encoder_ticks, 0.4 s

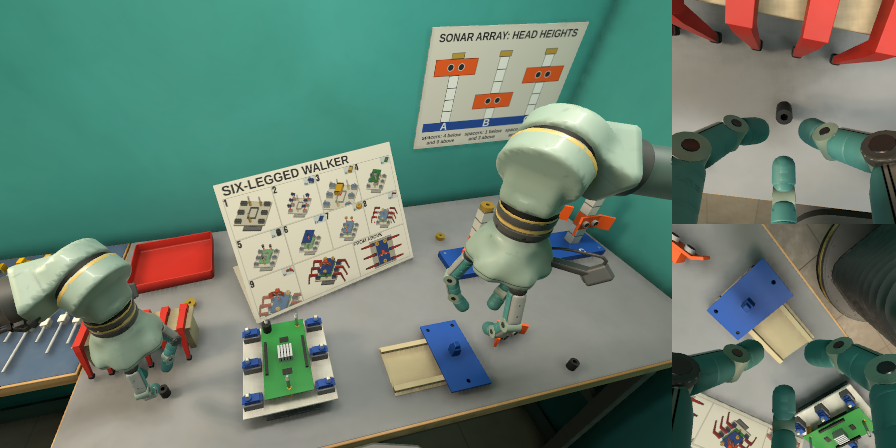R joints 104 65 -89 134 -116 118 100, 345 -288 224, 0 0 -100, -34 94 0, 34, tips 0 -25 147, 21 13 146, -22 13 147. L joints 80 46 -91 113 -131 102 -15, 449 211 68, 0 0 -100, 63 -78 0, 26, tips 0 21 146, 18 -10 147, -18 -11 147. Torso joints 358. Base. Head -13 38. Camera 110 -20 605, 76 -18 -62, -23 -97 0
3227,2789,1040,3569,727,3389,3185,34,0,-25,147,21,13,146,-22,13,147,2961,2568,1010,3332,554,3212,1877,26,0,21,146,18,-10,147,-18,-11,147,358,0,0,2048,1897,2480

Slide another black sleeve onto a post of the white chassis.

3228,2789,1040,3569,727,3389,3185,34,0,-25,147,21,13,146,-22,13,147,2939,2564,1005,3323,540,3193,1884,26,0,20,147,19,-10,147,-18,-11,147,358,0,0,2048,1896,2480
